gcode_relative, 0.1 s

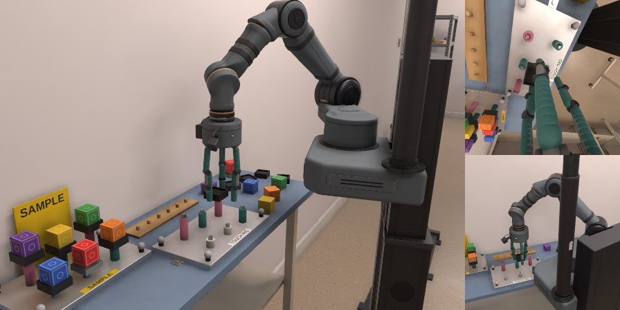R 370 134 118, 0 -1 -100, -68 -73 0, 57. Base. Camera 46 1133 543, 27 -92 -29, -96 -28 0

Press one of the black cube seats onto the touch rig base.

G91 G1 X-4.9 Y22.6 Z-2.3 A0.0 B0.0 C0.0 S52.9
